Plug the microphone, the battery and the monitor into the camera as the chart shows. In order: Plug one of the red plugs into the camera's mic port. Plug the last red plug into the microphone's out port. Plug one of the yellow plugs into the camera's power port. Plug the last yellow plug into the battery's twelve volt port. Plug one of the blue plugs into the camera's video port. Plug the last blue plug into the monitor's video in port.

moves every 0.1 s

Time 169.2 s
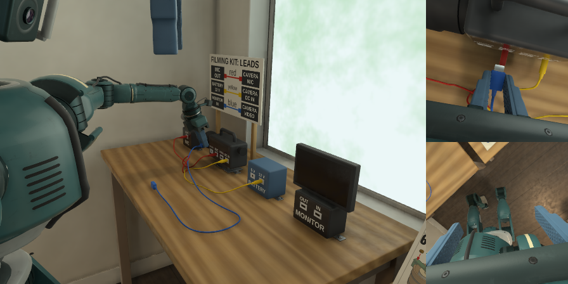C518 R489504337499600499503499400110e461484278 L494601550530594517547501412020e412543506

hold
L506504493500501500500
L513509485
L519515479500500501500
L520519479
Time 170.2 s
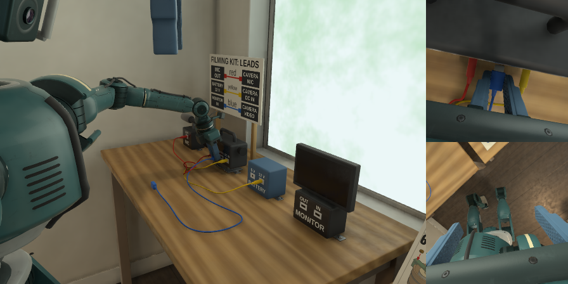C518 R489504337499600499503499400110e461484278 L505612543529594517546501411020e422543506

L508500504
L508500504
L509500505
L509500506
L508500505
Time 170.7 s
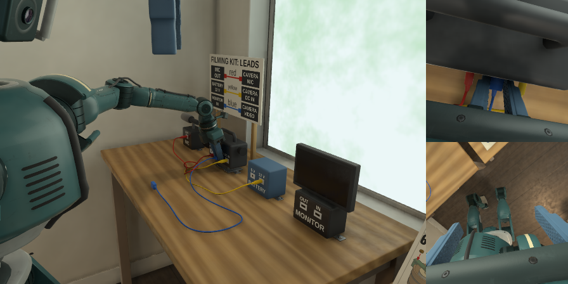C518 R489504337499600499503499400110e461484278 L508612544528595516546501411020e427543505

hold
hold
L503500502
L500500500
L499500499
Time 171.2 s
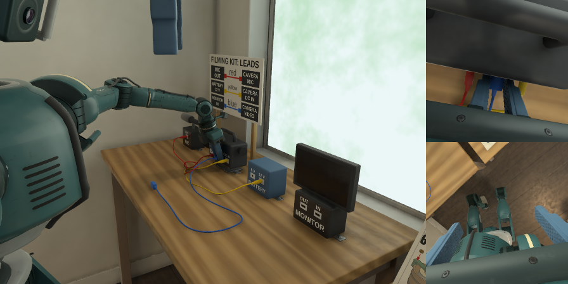C518 R489504337499600499503499400110e461484278 L508612544529594517547502411020e426543505

hold
hold
L501500500
L502500501499500500514
L502500501500500500512
hold
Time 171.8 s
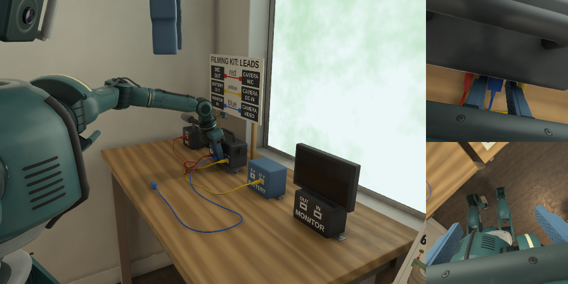C518 R489504337499600499503499400110e461484278 L508612544529594517546501411032e426543505

L500500502500500500500
hold
hold
L495491499
L488481495501499500492
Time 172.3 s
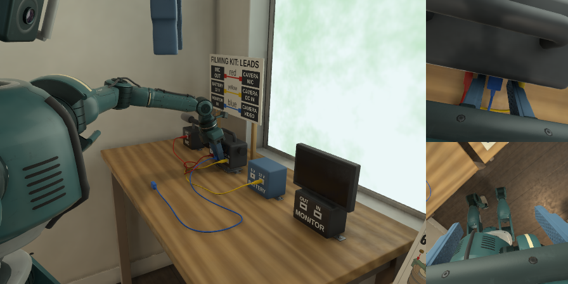C518 R489504337499600499503499400110e461484278 L507610544529594516546501411032e425542505

L478474489500494500500
L473471483500490500500
L473481483500486500500
L475494485500482500500e475504497
L477501486500481500500e480505496
